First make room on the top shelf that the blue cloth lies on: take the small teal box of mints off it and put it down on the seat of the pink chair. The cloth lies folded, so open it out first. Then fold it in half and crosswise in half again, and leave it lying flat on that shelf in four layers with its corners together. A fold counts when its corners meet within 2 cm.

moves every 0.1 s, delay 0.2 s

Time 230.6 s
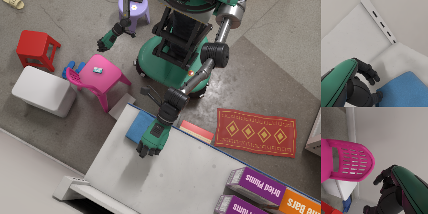C573 R421901466423561518477500403034t515513625i515580626m507543574r490540566l479539560e468816547 L493754290482594471550534579020t515471624i523435626m506436625r490460566l478461560e561760380

Lt500501500
hold
Lt500498500i500503500m500503500
Lt500496500i500505500m500505500
Li500506500
Lt500497500i500506500m500505500
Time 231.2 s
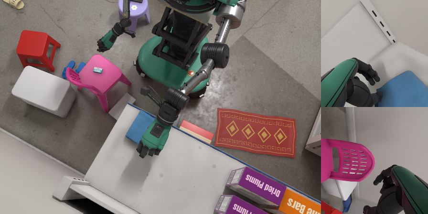C573 R421901466423561518477500403034t515513625i515580626m507543574r490540566l479539560e468816547 L493754290482594471550534579018t515470624i523436626m506437625r490460566l478461560e561760380

Lt500497500i500506500m500505500
Lt500497500i500506500m500505500
Lt500497501i500506500m500505500
Lt500497500i500506499m500505500
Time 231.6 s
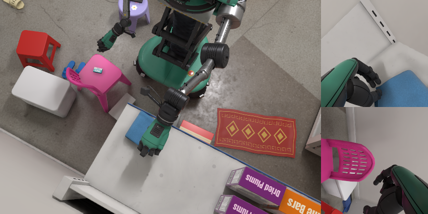C573 R421901466423561518477500403034t515513625i515580626m507543574r490540566l479539560e468816547 L493754290482594471550534579007t515466624i523444626m506443625r490460566l478461560e561760380

Lt500496500i500506499m500505500
Lt500494500i500505499m500506500
Lm500505500
Lt500495500i500503499
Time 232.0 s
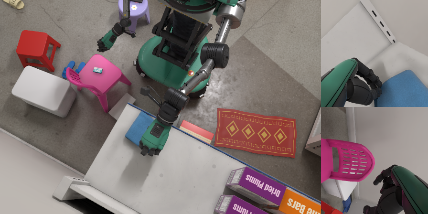C573 R421901466423561518477500403034t515513625i515580626m507543574r490540566l479539560e468816547 L493754290482594471550534579000t516462624i524450625m507449626r490460566l478461560e561760380

Lt500493499
Lt500492499
Lt500491496i498504498m499505497r500500499
Lt502478490i496511495m498511493r500500497l501500498
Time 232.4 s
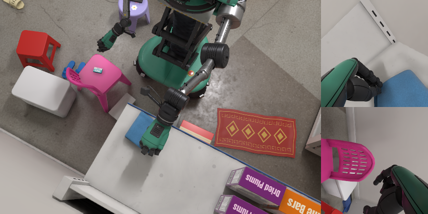C573 R421901466423561518477500403034t515513625i515580626m507543574r490540566l479539560e468816547 L493754290482594471550534579000t515460626i525451625m507452626r490460566l478461560e561760380

Lt504467482i493517492m497516489
Lt504465481i493517491m497517489r500500497l501500497
L500500500i492516492r500500497l501500497
Lr500500497
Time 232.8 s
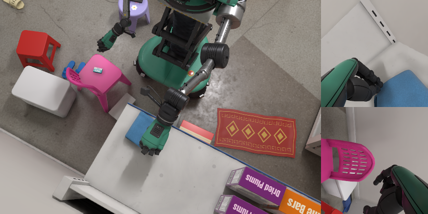C573 R421901466423561518477500403034t515513625i515580626m507543574r490540566l479539560e468816547 L493754290482594471550534579000t516455624i525453625m506454624r490460564l479461558e561760380

Li493516492r500500497l500500498
Lr500500497l500500498
Lt504470483l500500498
L500498500m498515490r500500498
L500493501t502481490i496509495m499507494r500499500l500500501
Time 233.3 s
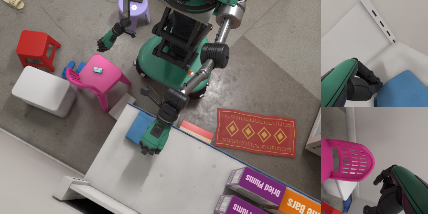C573 R421901466423561518477500403034t515513625i515580626m507543574r490540566l479539560e468816547 L493754290482594471550534579000t516453623i524452625m506454625r490460560l479461555e561760380

L501487502501500500500t500503498i499494499m500491499r500500502l500500503
L501488504504500498500t500518501i500484501m501482502r499499505
L501492505507500497500t500521502i500485500m501480501l501501503
L501496506508500496500m501486502r500500504l500500502
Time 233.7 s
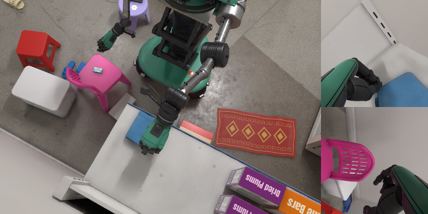C573 R421901466423561518477500403034t515513625i515580626m507543574r490540566l479539560e468816547 L494751290482594472550533580000t515454622i524447625m505451623r491460560l479461555e559755381

L501498506507500496500i500494500m500493500r500500502l500500502
L501498505m500498500r500500502
L500499502501500499500l500500502
hold
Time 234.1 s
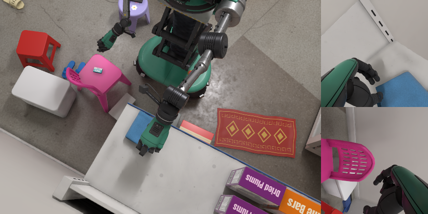C573 R421901466423561518477500403034t515513625i515580626m507543574r490540566l479539560e468816547 L494750293487597482552522582024t515473624i524434625m506434625r490460564l479461558e556744384

L500499500r500500501
hold
hold
L500504499499500500500
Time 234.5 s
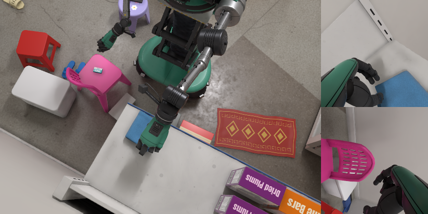C573 R421901466423561518477500403034t515513625i515580626m507543574r490540566l479539560e468816547 L494750294488598482552521583026t515474625i524433626m506433625r490460566l478461560e556743385

L499508498498500500500
L499509497
L499507498
L500506500
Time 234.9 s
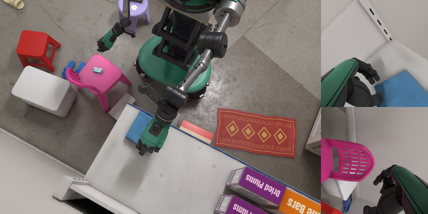C573 R421901466423561518477500403034t515513625i515580626m507543574r490540566l479539560e468816547 L494752293488597481552523582026t515474625i524433626m506433625r490460566l478461560e557748383

L500506500
L500505500
L500504500t500499500
hold
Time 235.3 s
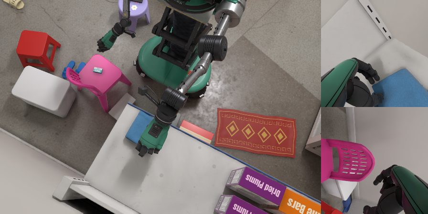C573 R421901466423561518477500403034t515513625i515580626m507543574r490540566l479539560e468816547 L493754293488597481552523582026t515474625i524433626m506433625r490460566l478461560e557750383

hold
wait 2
L500502500t500497500i500503500m500503500
L501502501t500495500i500506500m500505500
hold
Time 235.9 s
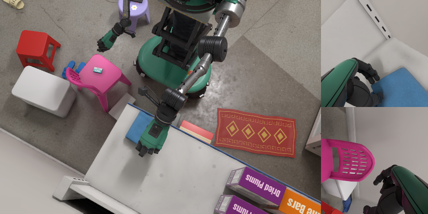C573 R421901466423561518477500403034t515513625i515580626m507543574r490540566l479539560e468816547 L493755293488597481552523582025t515473624i524433626m506433625r490460566l478461560e557751382

L501502500t500496500i500506500m500505500
L500502501t500496500i500506500m500505500
L500502501t500496500i500506500m500505500
L500502501t500496500i500506500m500505500
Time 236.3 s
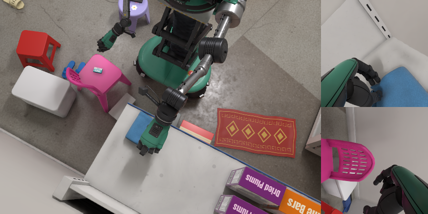C573 R421901466423561518477500403034t515513625i515580626m507543574r490540566l479539560e468816547 L494756293488597481552523582014t515468624i524440626m506439625r490460566l478461560e558753382

L501502500t500495500i500507500m500505500
L500502500t500495500i500507500m500506500
Lt500495499i499508498m500506499
Lt500493499m500507499
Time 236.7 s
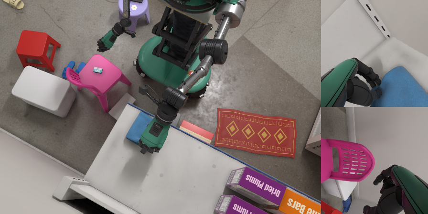C573 R421901466423561518477500403034t515513625i515580626m507543574r490540566l479539560e468816547 L494756294488597481552523582004t515464625i524446627m507443626r490460566l478461560e559755381

Lt501498499m500508498
Li499502499m499506498
Lt502484495i497509497m498509495r500500499l501500499
Lt504471488i495514494m498514492r500500497l501500497
